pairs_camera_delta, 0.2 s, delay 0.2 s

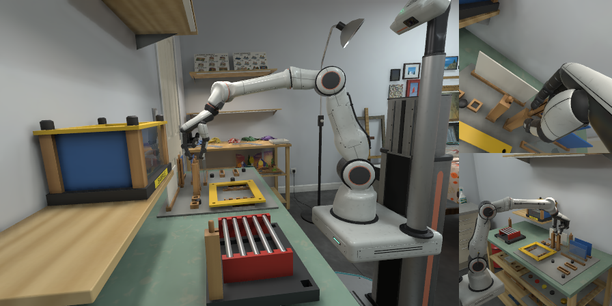R -145 9 974, 5 98 18, -100 6 -6, 11, tips 22 43 177, 22 89 178, 9 62 106, -14 57 94, -30 55 85. Base. Camera 342, -5 -98 -18

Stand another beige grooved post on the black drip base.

position x=+0 y=+2 z=+0 grip=-8 thumb thumb_x=-1 thumb_y=+6 thumb_z=+0 index index_x=+0 index_y=-6 index_z=+0 middle middle_x=+0 middle_y=+0 middle_z=+0 ring ring_x=+0 ring_y=+0 ring_z=+0 little little_x=+0 little_y=+0 little_z=+0 | base forward=+0 left=+0 turn_left=+0.0
